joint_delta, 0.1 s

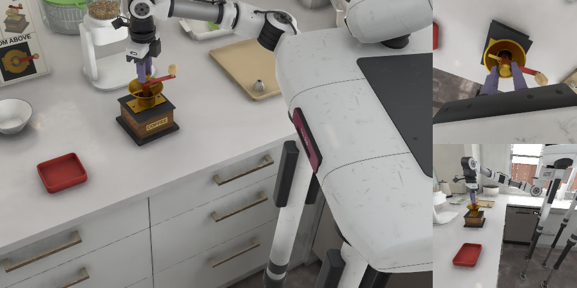R joints -8 100 -79 80 98 -102 -150, 622 435 190, 0 0 -100, 87 -50 0, 27. Torso joints 682. Camera -622 502 1116, 71 -16 -69, -18 -98 5

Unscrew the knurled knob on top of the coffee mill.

R500500500500500500500515
